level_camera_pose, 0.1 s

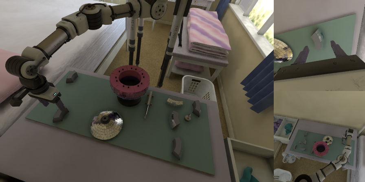R -345 512 322, 1 100 0, -97 1 26, 74. Base. Camera 604, 5 76 64, 100 -7 0
R414628330501600500403501526074 B500500500

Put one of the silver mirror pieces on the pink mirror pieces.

R414632330500600500403500526073
